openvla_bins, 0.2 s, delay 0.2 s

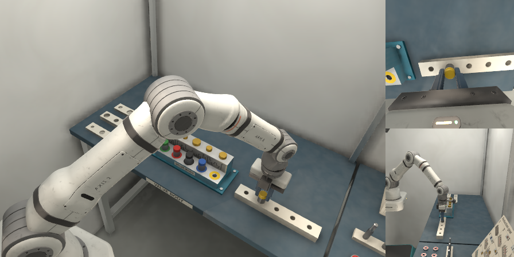R 225 210 960, -5 73 68, 83 41 -39, 25. Base. Camera 850, 5 -74 -67

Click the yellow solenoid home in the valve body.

116 107 120 128 128 128 0 128 128 128
